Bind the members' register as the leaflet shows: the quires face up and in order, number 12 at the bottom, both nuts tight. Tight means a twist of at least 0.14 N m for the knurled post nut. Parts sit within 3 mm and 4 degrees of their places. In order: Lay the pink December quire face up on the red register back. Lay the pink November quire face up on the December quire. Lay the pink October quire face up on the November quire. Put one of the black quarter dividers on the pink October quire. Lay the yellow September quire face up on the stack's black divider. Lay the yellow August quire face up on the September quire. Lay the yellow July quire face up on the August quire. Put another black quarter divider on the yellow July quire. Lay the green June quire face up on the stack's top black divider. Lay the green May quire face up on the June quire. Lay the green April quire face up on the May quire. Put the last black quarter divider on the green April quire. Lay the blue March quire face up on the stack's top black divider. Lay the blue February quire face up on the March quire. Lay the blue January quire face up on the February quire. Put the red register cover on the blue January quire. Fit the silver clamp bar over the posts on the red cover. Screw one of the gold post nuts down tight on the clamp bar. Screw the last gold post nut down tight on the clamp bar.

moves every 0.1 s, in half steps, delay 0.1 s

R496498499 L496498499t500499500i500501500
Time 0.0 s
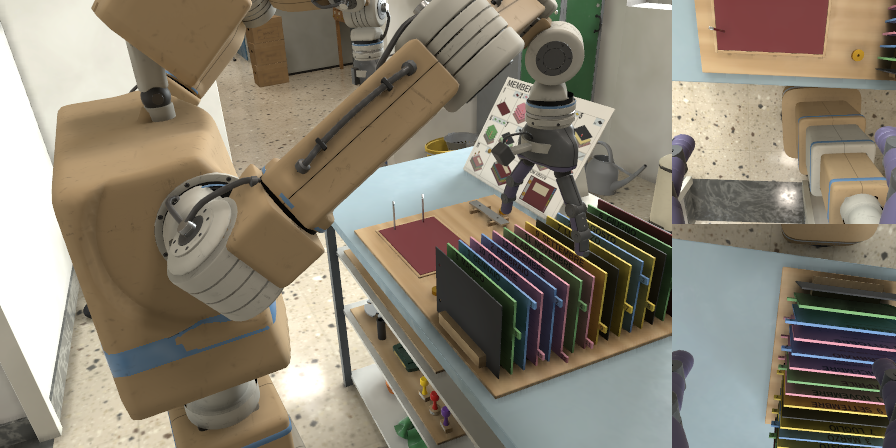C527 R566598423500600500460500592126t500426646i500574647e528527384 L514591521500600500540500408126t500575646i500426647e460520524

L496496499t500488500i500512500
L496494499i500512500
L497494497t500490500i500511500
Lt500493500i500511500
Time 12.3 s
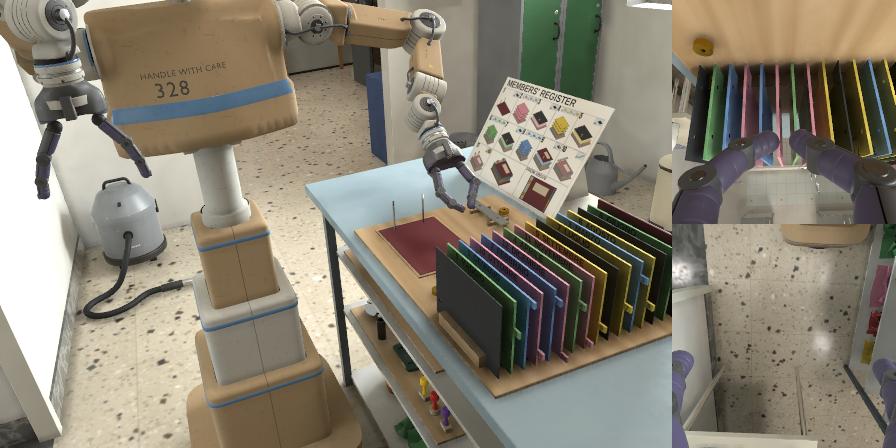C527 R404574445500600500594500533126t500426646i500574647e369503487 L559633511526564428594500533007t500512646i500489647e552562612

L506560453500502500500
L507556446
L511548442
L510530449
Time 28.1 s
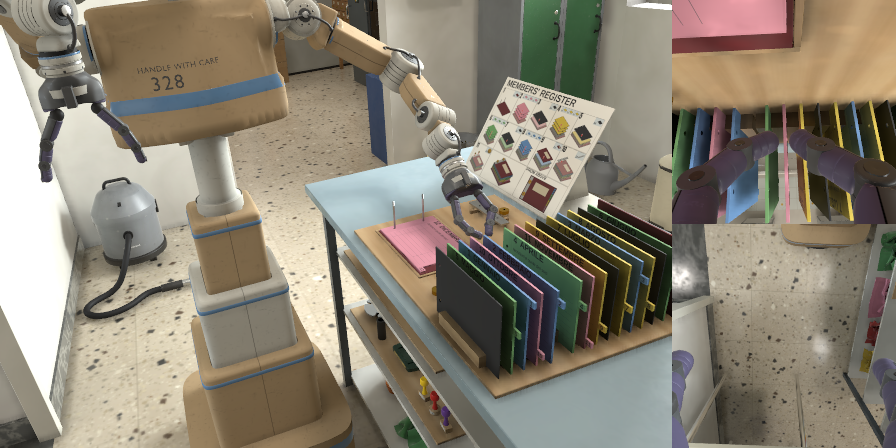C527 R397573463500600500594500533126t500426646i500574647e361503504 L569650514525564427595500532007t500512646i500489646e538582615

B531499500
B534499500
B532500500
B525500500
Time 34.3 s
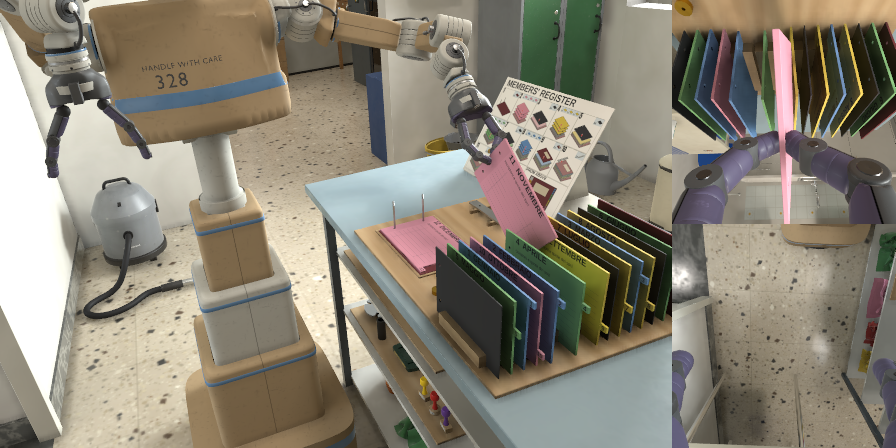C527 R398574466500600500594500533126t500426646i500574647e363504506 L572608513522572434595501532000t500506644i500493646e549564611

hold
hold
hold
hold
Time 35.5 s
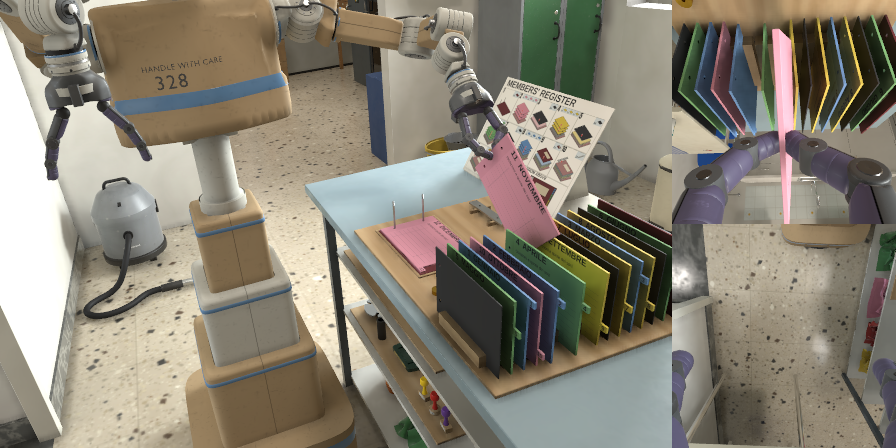C527 R399574464500600500594500533126t500426646i500574647e363503506 L572602511522572434594501533000t500506644i500493646e549562611

L483438512485476516500
L484454515482472519500
L484468518481472518500
L484478520479472519500
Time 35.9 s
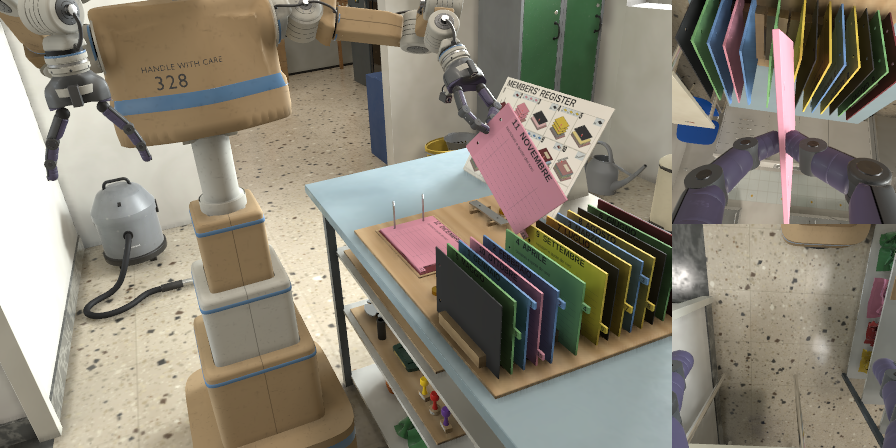C527 R399574464500600500594500533126t500426646i500574647e363503506 L569590513526567431587515548000t500506644i500493646e550558612

L482484522478474518500
L481488523476474516500
L478494526475474518500
L478500529474476516500
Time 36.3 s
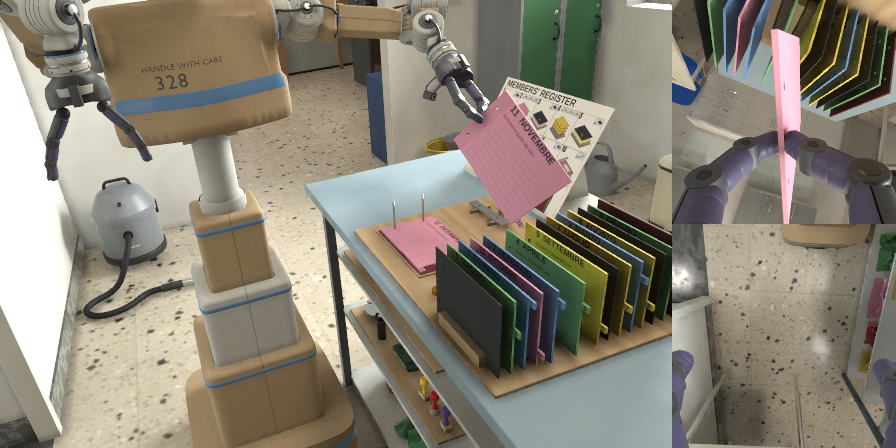C527 R399574464500600500594500533126t500426646i500574647e363503506 L567587517532560427572534560000t500506644i500493646e550555621

L474506531472480515500e494372544
L470512532471482517500
L470520538469482518500i500541468
L473528541468484519500
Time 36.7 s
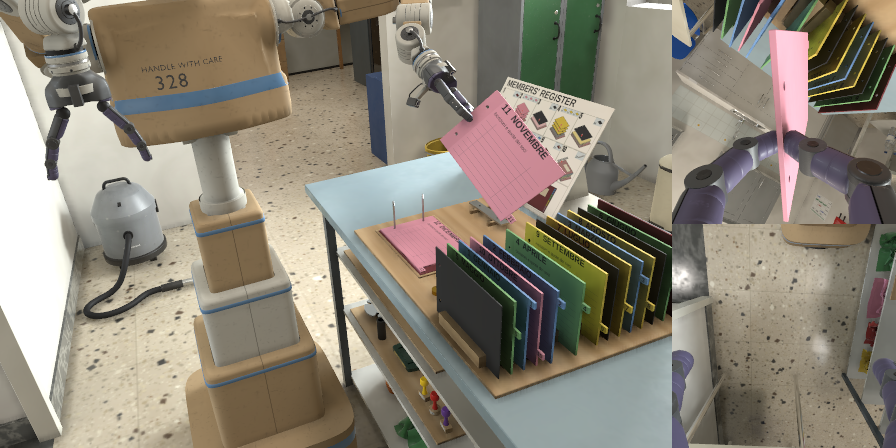C527 R399574465500600500594500533126t500426646i500574647e363503506 L562588523538550422557554562000t500506644i500493646e549533630

L473534543467488518500
L473540546467490518500
L473546549467490518500
L473552549464492518500
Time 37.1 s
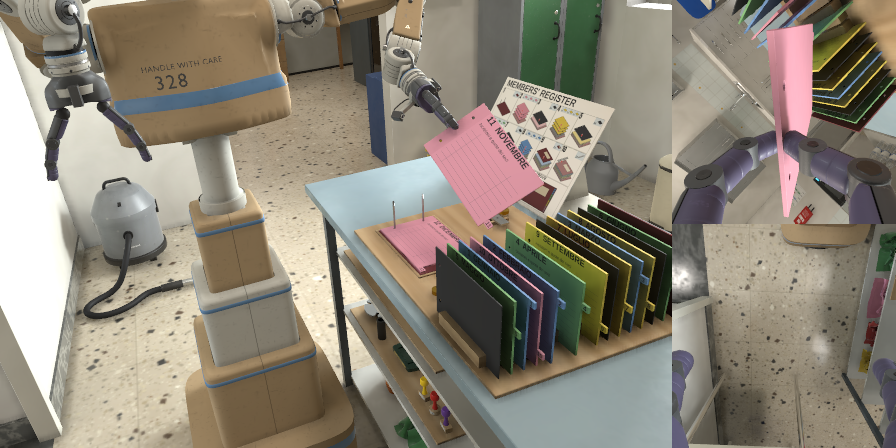C527 R399574465500600500594500533126t500426646i500574647e363503506 L556596531539538416541574553000t500506644i500493646e549535632

L470558549464496518500
L469562551464498518500
L468562549465500520500t500475485
L468566549467502521500
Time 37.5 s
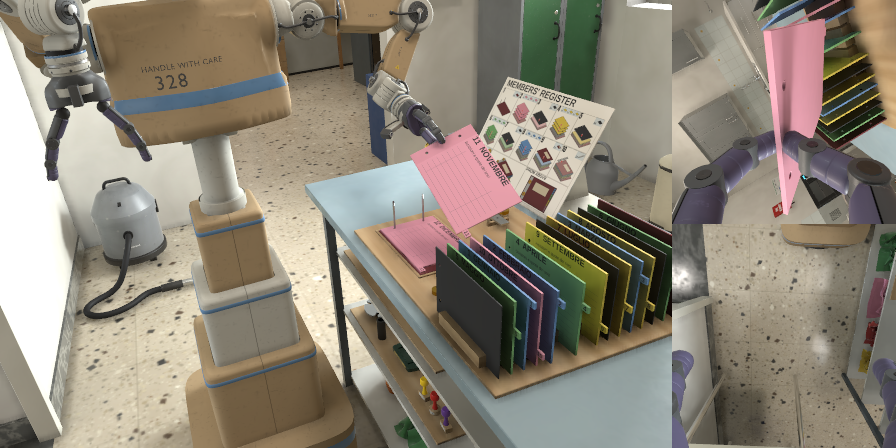C527 R399574464500600500594500533126t500426646i500574647e363503506 L551608541538523410527590535000t500505644i500492647e547554634

L465568549468504522500
L463570551470506524500e447588536
L461574554474508522500e431588548
L457578561478506521500e418584552
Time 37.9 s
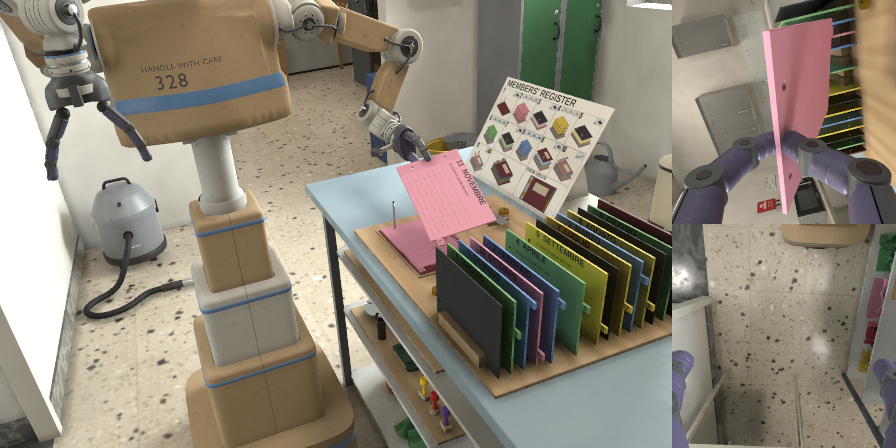C527 R399574465500600500594500533126t500426646i500574647e363503506 L544622551532508406512598513000t500505644i500492647e539573639

L454572558484504515500e412574547
L458560548490502507500e419556537
L463548539496500504500t500476485i500542466e432540529
L474530528e454524520
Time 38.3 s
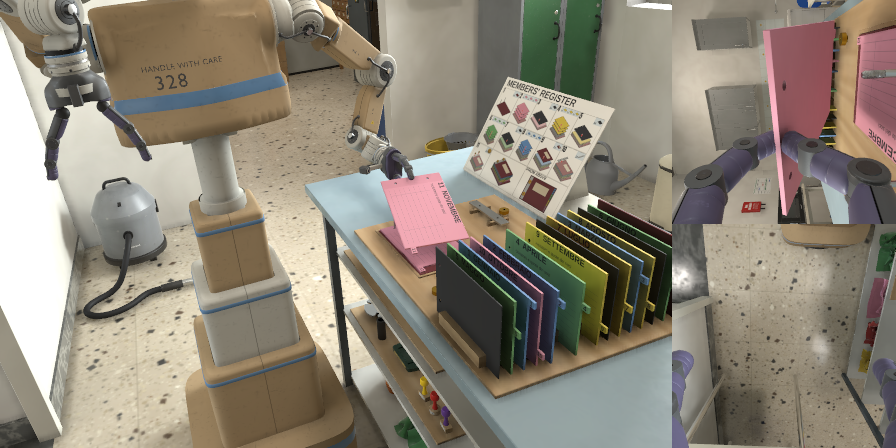C527 R398574465500600500594500533126t500426646i500574647e363503506 L535638563528500404501600500000t500505644i500492647e522588649

L486514515e478510509
hold
L497496500
hold
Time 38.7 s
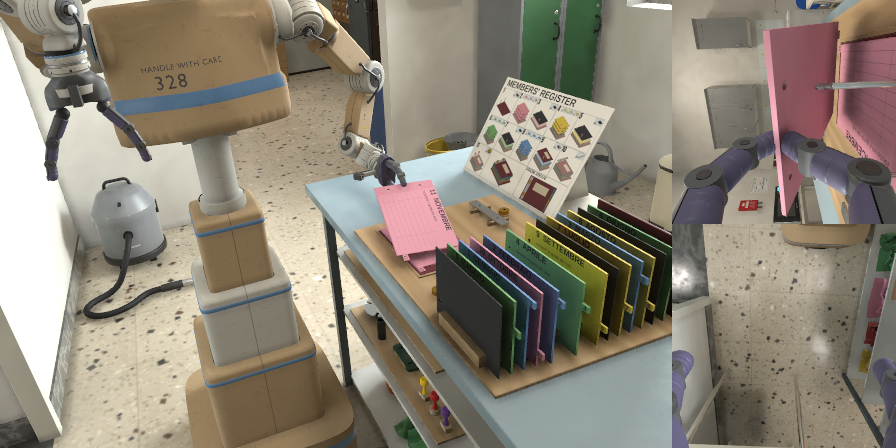C527 R399574465500600500594500533126t500426646i500574647e363503506 L532643567529500404500600500000t500505644i500492647e515592652

L499496499500498500500t500477486
L501500496500492500500
L503502494500486497500e477514501
L503502491500482497500
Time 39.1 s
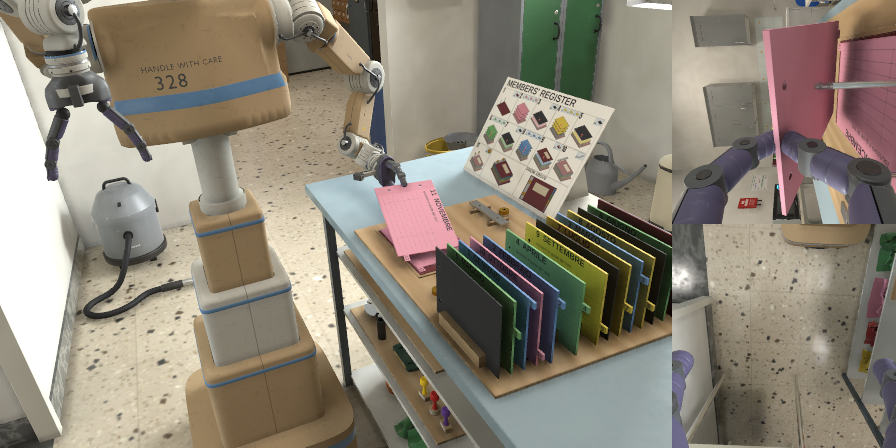C527 R399574465500600500594500533126t500426646i500574647e363503506 L532643566531500405500600500000t500505644i500492647e515592652

L501504493500484497500
L501512496
L500516500i500543465
L499510501
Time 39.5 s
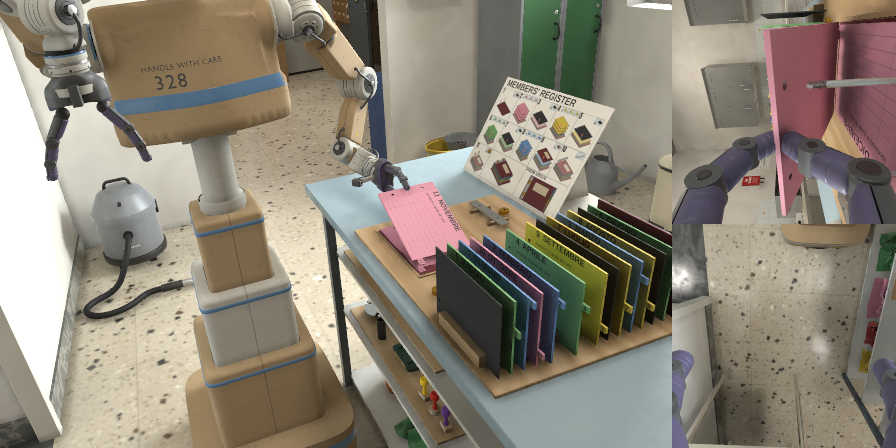C527 R398574465500600500594500533126t500426646i500574647e363503506 L533645565540500409502600501000t500505644i500492647e510596651

hold
hold
L497502500501498499500
L497508500500496497500
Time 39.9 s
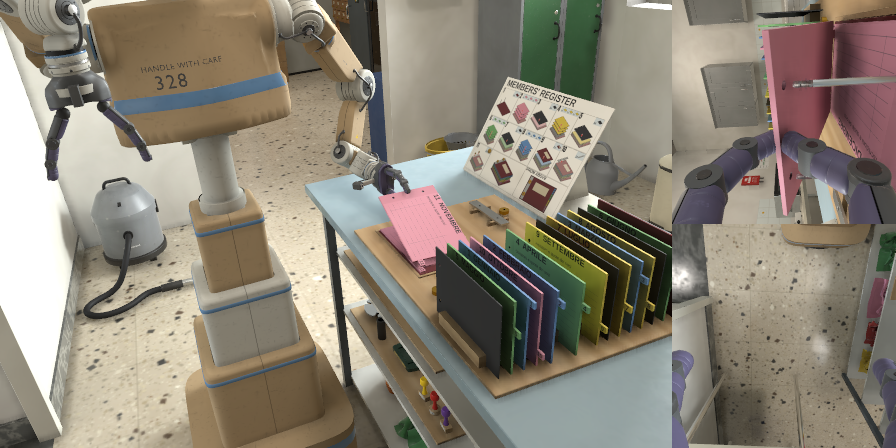C527 R399574465500600500594500533126t500426646i500574647e363503506 L534647565540500409502600501000t500505644i500492647e509597650

L497508500
L497508503t500478487i500543464
hold
hold
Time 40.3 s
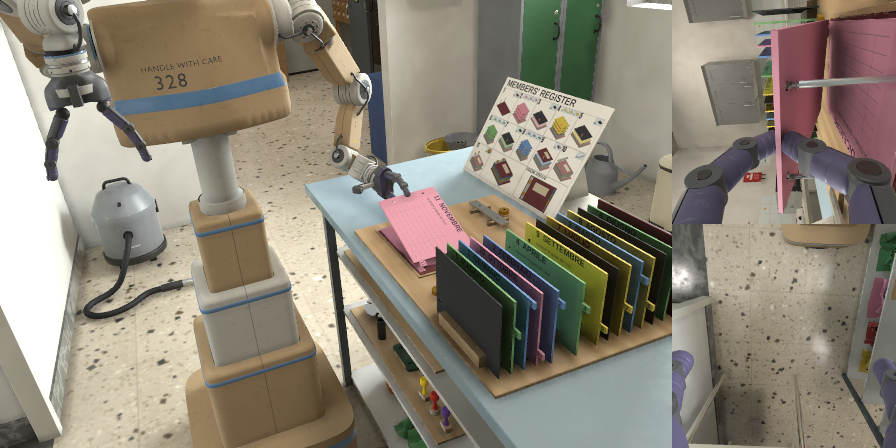C527 R398574465500600500594500533126t500426646i500574647e363503506 L533649565542499409503600500000t500505644i500492647e506599649

hold
L499484501
L499470501
L497464500
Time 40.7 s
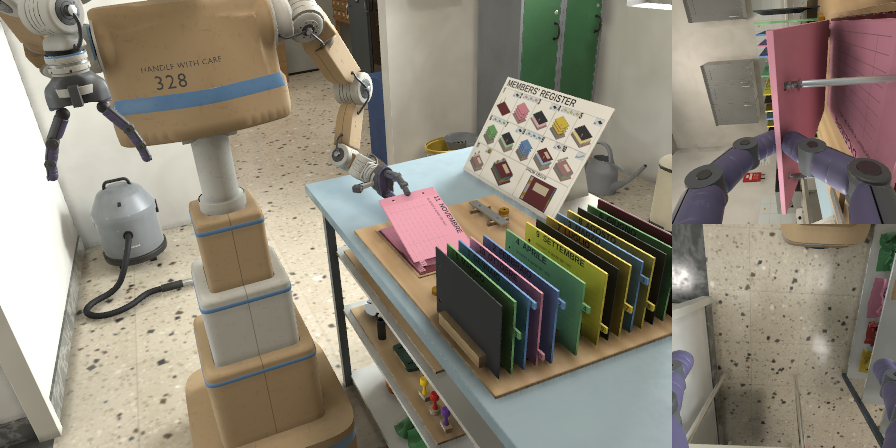C527 R399574465500600500594500533126t500426646i500574647e363503506 L534647565542500409503600501000t500505644i500492647e507599650

L497468500
L497480503
R496498502 L497490503i500543463
hold
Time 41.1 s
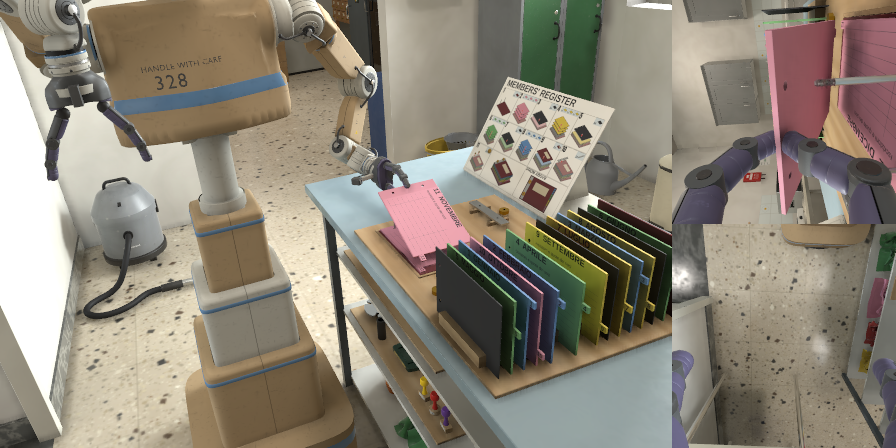C527 R399574465500600500594500533126t500426646i500574647e363503506 L533643565542500409502600501000t500505644i500492647e510595652

hold
hold
hold
L497504500
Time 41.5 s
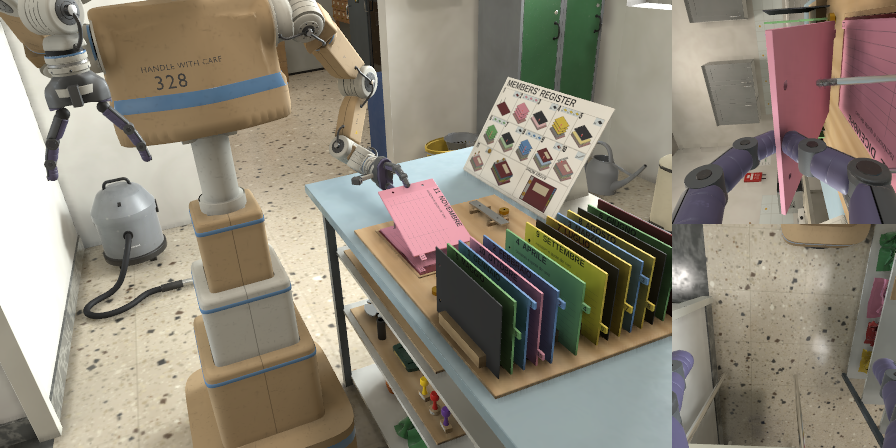C527 R399574464500600500594500533126t500426646i500574647e363503506 L533643565542500409502600501000t500505644i500492647e510595652

L497514500499498501500
L497516500
L499514501
hold
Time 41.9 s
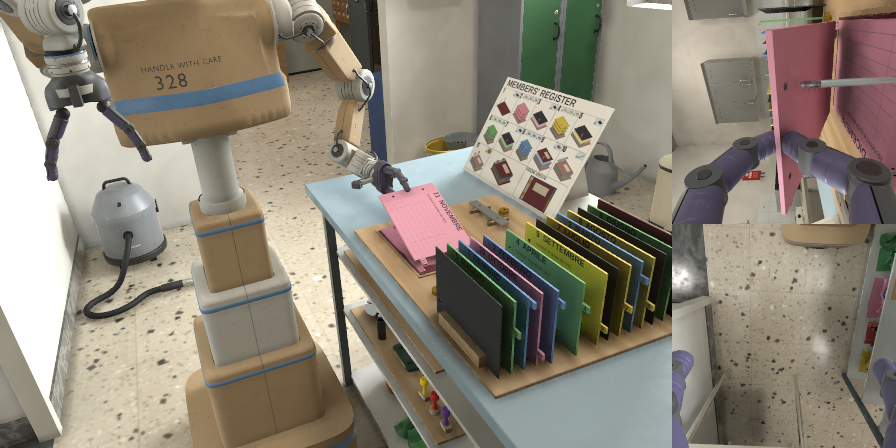C527 R399574464500600500594500533126t500426646i500574647e363503506 L533646565543500410502600500000t500505644i500492647e508597651

L499500501499500501500
hold
Lt500478488i500544462
hold
L496498502
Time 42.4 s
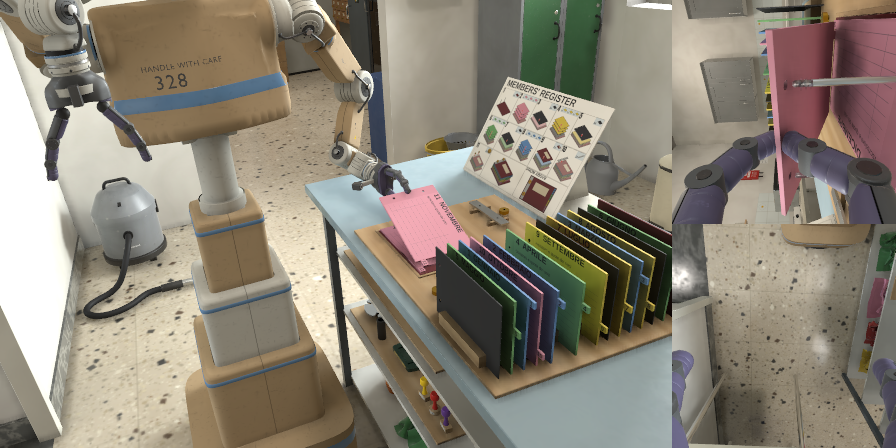C527 R399574465500600500594500533126t500426646i500574647e363503506 L534647565543500410501600500000t500506644i500492647e507598650

L496502502500502500500
L496504502
L497506500
L499506501
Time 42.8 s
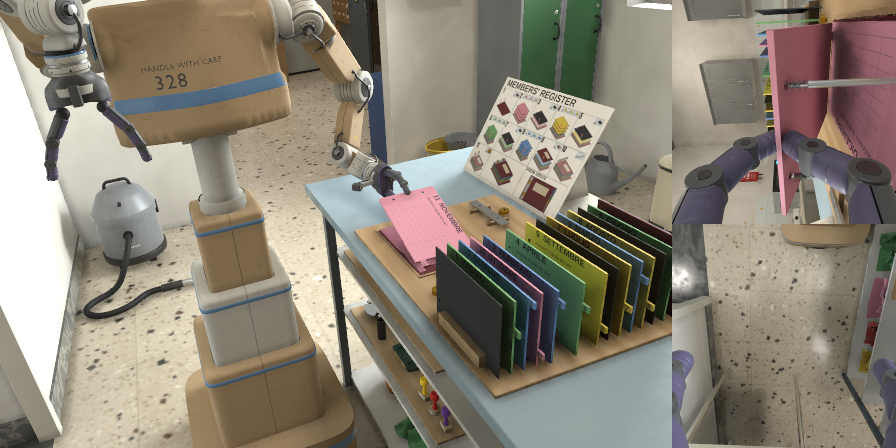C527 R399574465500600500594500533126t500426646i500574647e363503506 L533648565542500409501600500000t500506644i500492647e507598650

L499504501
hold
hold
hold
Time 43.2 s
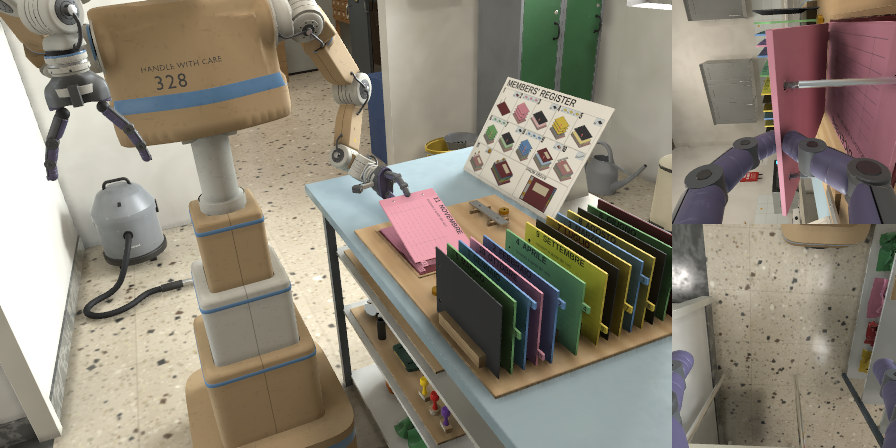C527 R398574465500600500594500533126t500426646i500574647e364503506 L533649565542500409501600500000t500506644i500492647e506599650

L499512499504500501500t500489495i500526484
L499524499511500502500t500501500i500501500
L500524497521500506500t500502500i500498500
L500518494531500510500t500503500i500498500
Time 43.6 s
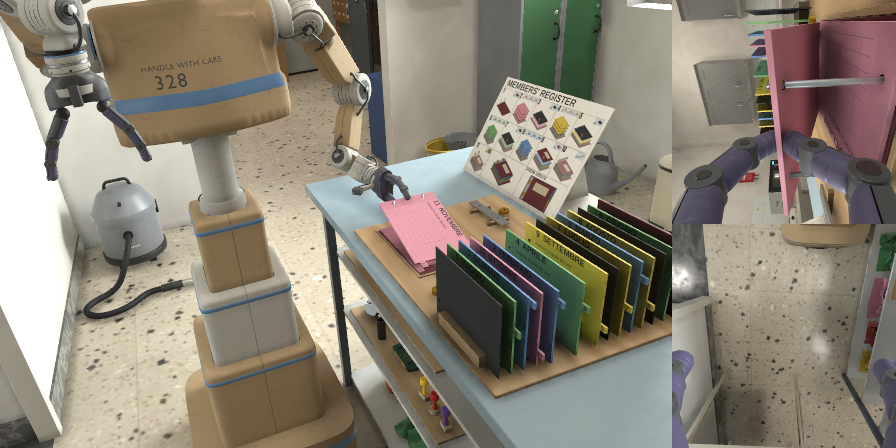C527 R398574465500600500594500533126t500426646i500574647e364503506 L533652565542503409500600504000t500507644i500491647e506599649

L500516494537500513500
L498516496537500513500
L497516497537500513500
L498514496537500513500
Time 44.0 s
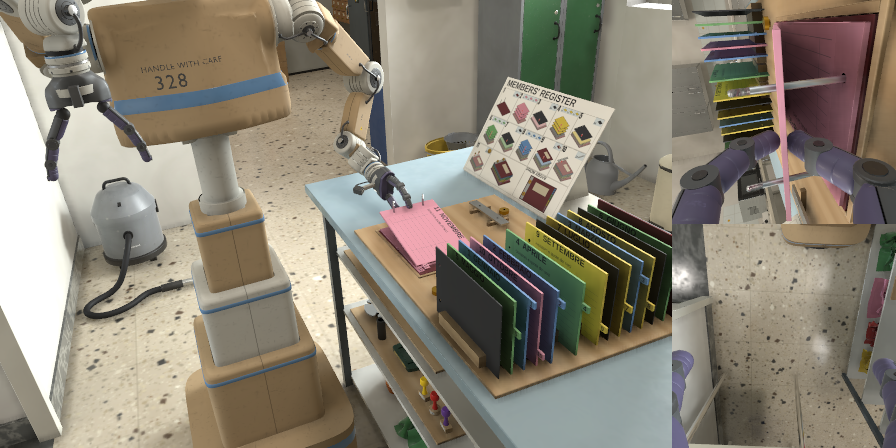C527 R399574464500600500594500533126t500426646i500574647e364503506 L534657564541529413491596528004t500510645i500489647e516591651

L499512499534502510500t500499500
L497510503529502508500t500498499
L493504516514500505500
L488496527506500503500
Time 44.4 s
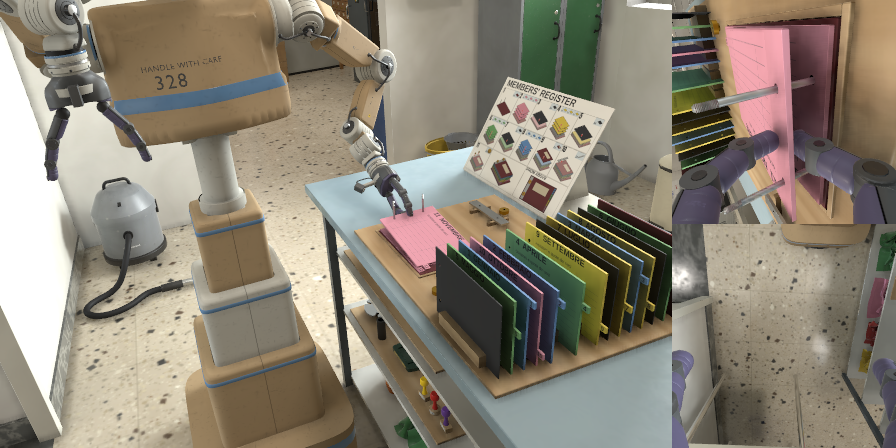C527 R399574464500600500594500533126t500426646i500574647e363503506 L534661564538552423485585550005t500510645i500489647e525585650

L483488533i500501499
L481474532500504497500t500498499i500502499
L480446530502512489500t500500501i500500499
L480418528505522477500t500502502i500499500
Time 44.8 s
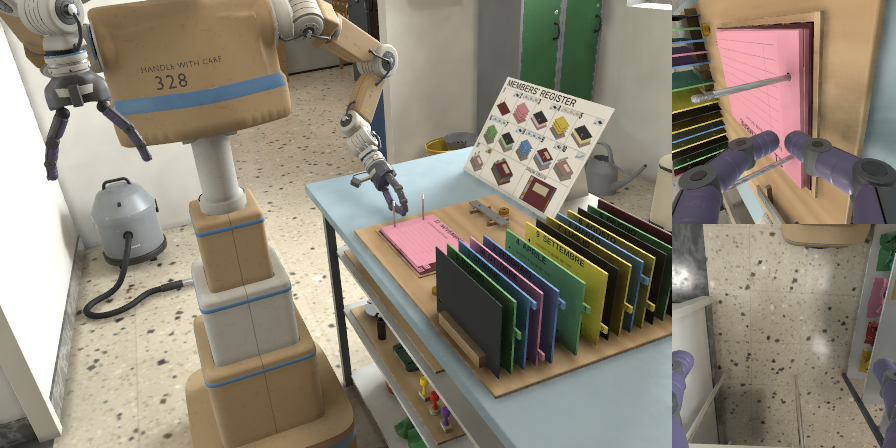C527 R398574465500600500594500533126t500426646i500574647e363503506 L531659570536554424485584552003t500508644i500489647e526581653

L490410502509532467500t500503502
L503418470510536460500
L518438432511536459500
L528458403513536457500t500501500
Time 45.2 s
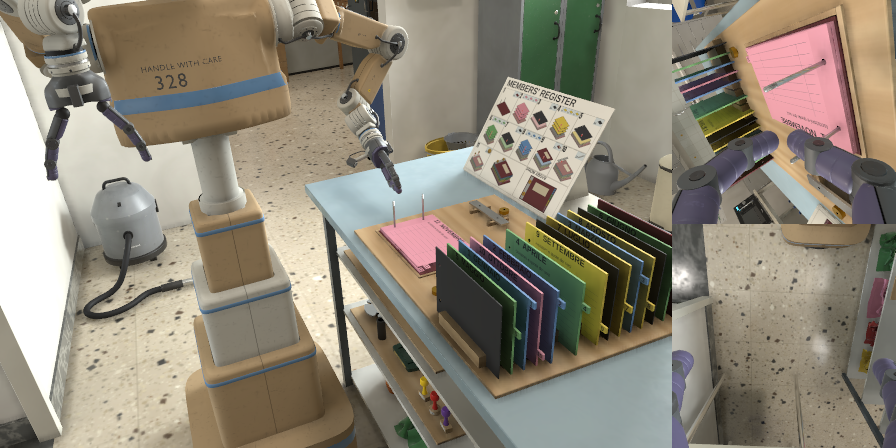C527 R399574465500600500594500533126t500426646i500574647e363503506 L529643570531552421513580558006t500511646i500489647e534568652

L534474384516534457500
L537488379517532461500
L540498373520532461500
L538506377520530464500
